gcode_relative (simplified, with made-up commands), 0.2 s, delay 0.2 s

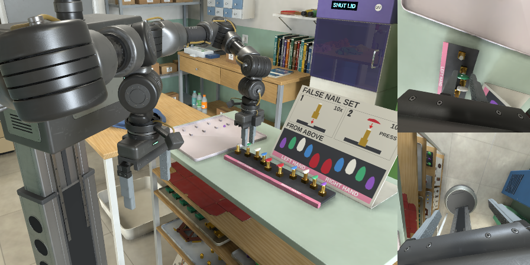R 362 -135 1097, 0 0 -100, 0 -100 0, 110. L 329 513 927, 0 0 -100, 36 93 -1, 28. Base. Camera 754 -617 1489, -45 80 -40, 87 49 -1

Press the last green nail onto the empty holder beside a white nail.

T2 G91 G1 X-0.2 Y-0.1 Z-2.9 A0.0 B0.0 C0.0 S22.3
